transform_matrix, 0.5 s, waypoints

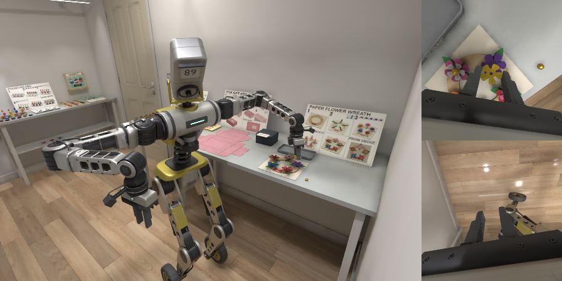R 309 -374 153, 0 0 -100, -94 -34 0, 28. L 332 500 77, 10 10 -99, 70 -72 0, 37. Base. Camera 886 -546 672, -71 57 -40, 64 77 -4
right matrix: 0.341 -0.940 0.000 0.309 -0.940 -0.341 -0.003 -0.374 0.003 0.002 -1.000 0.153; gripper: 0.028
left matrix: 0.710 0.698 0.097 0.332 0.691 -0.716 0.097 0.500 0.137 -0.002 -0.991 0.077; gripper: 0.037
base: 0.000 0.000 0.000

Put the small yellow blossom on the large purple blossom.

right matrix: 0.340 -0.940 0.000 0.309 -0.940 -0.340 -0.003 -0.374 0.003 0.002 -1.000 0.153
left matrix: 0.683 0.724 0.094 0.340 0.717 -0.689 0.100 0.500 0.137 -0.001 -0.991 0.061; gripper: 0.028
